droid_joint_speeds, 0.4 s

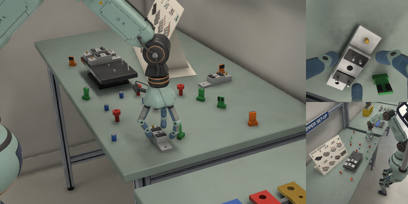R joints 25 35 95 4 44 -26, 470 -223 33, 0 0 -100, 100 -2 0, 60, tips 0 -38 147, 34 19 147, -33 19 147. Torso joints 285. Base. Camera 21 -1386 724, 31 85 -43, 93 -37 -6

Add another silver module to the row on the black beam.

[0.00, 0.04, 0.00, 0.00, -0.05, 0.00, 0.77, 0.000, -0.008, 0.001, -0.015, -0.008, -0.001, 0.030, -0.018, -0.001, 0.000, 0.000, 0.000, 0.000]
